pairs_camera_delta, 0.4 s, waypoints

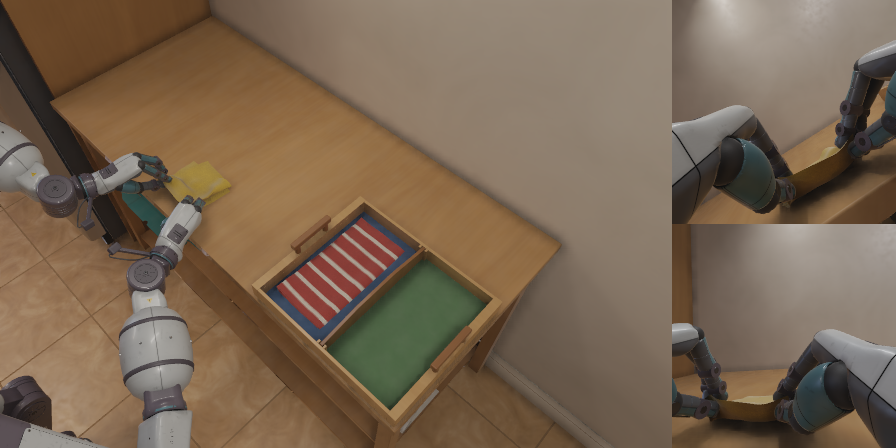R -374 -46 1373, -7 -37 93, 67 -71 -23, 0, tips 20 51 152, 29 69 157, 7 54 151. L -451 -116 1413, 58 10 81, -57 76 31, 0, tips 21 -46 154, 26 -65 155, 6 -59 153. Base. Camera 1114, -1 -59 -81

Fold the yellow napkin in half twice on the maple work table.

R: position x=+2 y=-5 z=-4 rotation rx=-0.5 ry=-0.2 rz=+0.1 thumb thumb_x=+5 thumb_y=+28 thumb_z=-13 index index_x=-1 index_y=-28 index_z=-12 middle middle_x=+0 middle_y=-3 middle_z=-1 | L: position x=+2 y=-4 z=-3 rotation rx=-0.5 ry=-0.2 rz=+0.1 grip=+1 thumb thumb_x=+3 thumb_y=-26 thumb_z=-10 index index_x=+3 index_y=+19 index_z=-8 middle middle_x=+1 middle_y=+5 middle_z=-3 | base forward=+0 left=+0 turn_left=+0.0
